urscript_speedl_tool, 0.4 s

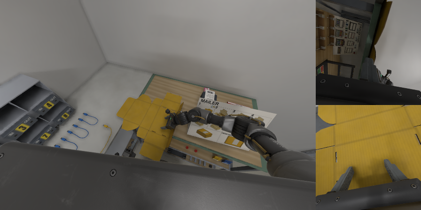R 50 761 345, -53 82 21, 37 0 93, 80. L -165 797 215, 38 -1 93, -1 -100 0, 0. Base. Head 7 56. Camera 788, 0 83 56, 100 0 0

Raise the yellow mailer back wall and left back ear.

speedl(in_tool([0.000, 0.000, 0.000, 0.00, 0.00, 0.00]), a=5) # right
rq_move(70) # right
speedl(in_tool([0.001, 0.000, 0.021, 0.00, 0.00, 0.00]), a=5) # left
rq_move(255) # left
set_base([0.000, 0.000, 0.000])
set_head([0.00, 0.00])
